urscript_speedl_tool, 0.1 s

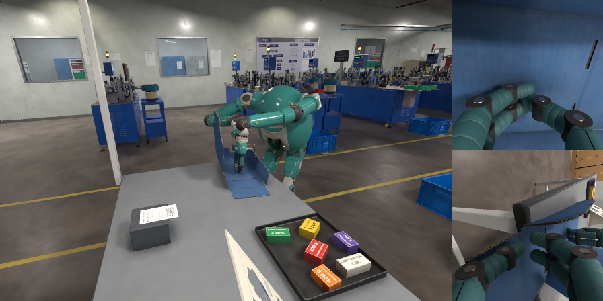R 81 469 1367, 14 57 -81, 10 -82 -57, 5, tips 0 -11 146, 12 10 146, -12 10 146. L 47 486 1079, -11 98 -14, 18 -12 -98, 0, tips 0 1 142, 12 0 143, -12 -1 145. Base. Camera 1304, -1 33 94, 100 3 0

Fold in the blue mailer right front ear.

speedl(in_tool([0.045, -0.001, -0.002, 0.00, 0.00, 0.00]), a=5) # right
rq_move(244) # right
set_thumb([0.000, 0.000, 0.000]) # right
set_index([0.000, 0.000, 0.000]) # right
set_middle([0.000, 0.000, 0.000]) # right
speedl(in_tool([0.000, 0.000, 0.000, 0.00, 0.00, 0.00]), a=5) # left
rq_move(255) # left
set_thumb([0.000, 0.000, 0.000]) # left
set_index([0.000, 0.000, 0.000]) # left
set_middle([0.000, 0.000, 0.000]) # left
set_base([0.000, 0.000, 0.00])
